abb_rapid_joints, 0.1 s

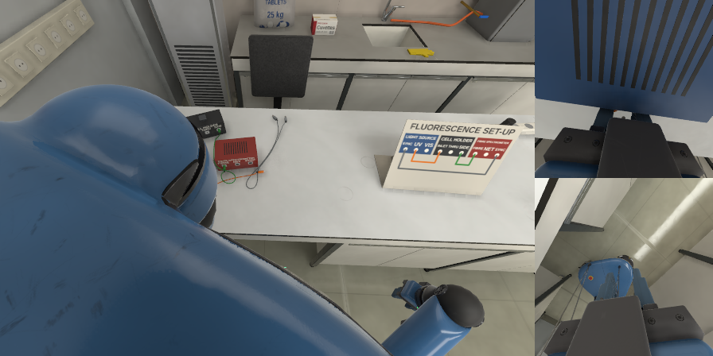R joints 7 -10 128 0 -111 -7, 373 -248 74, 11 -1 -99, 1 -100 1, 31. L joints 84 19 89 0 -108 -45, 127 678 53, 0 0 -100, 63 -78 0, 31. Torso joints 782. Base. Head 42 58. Camera 82 47 794, 40 36 -85, 67 -74 0
T_ROB_R: MoveAbsJ [6.7,-10.3,127.7,0.4,-111.1,-6.9], vmax, fine, tool0;
T_ROB_R: g_MoveTo 30.7;
T_ROB_L: MoveAbsJ [84.2,18.8,89.1,-0.1,-108.0,-45.2], vmax, fine, tool0;
T_ROB_L: g_MoveTo 30.7;
Set_torso [781.8];
Set_base [0.0,0.0,0.0];
Set_head [42.0,57.7];

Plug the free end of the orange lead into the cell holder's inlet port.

T_ROB_R: MoveAbsJ [6.8,-10.3,127.8,0.5,-111.1,-6.9], vmax, fine, tool0;
T_ROB_L: MoveAbsJ [84.6,18.1,93.9,0.3,-110.7,-46.2], vmax, fine, tool0;
Set_base [0.2,0.2,0.0];
